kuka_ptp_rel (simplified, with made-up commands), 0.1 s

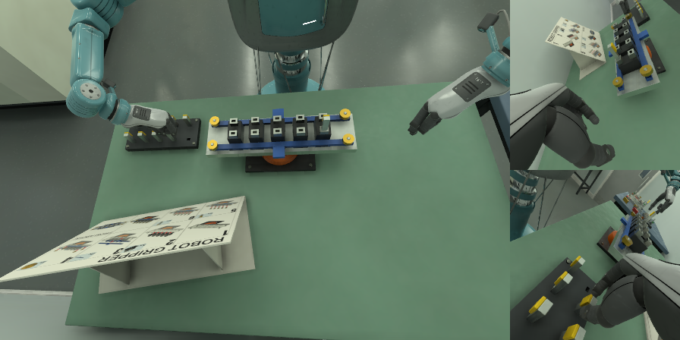R joints 73 65 -68 77 117 -79 -85, 485 -376 59, 1 0 -100, 0 100 0, 3, tips 15 34 125, 16 60 126, 6 43 74. L joints 101 58 -87 89 109 -62 -33, 560 264 173, 0 0 -100, -50 86 0, 24, tips 16 -20 124, 15 -74 125, 6 -44 74. Torso joints 247. Base. Camera 850 -27 678, -36 -13 -92, -2 99 -13

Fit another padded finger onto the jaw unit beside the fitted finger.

R: GRIP(0.0)
L: GRIP(24.0)
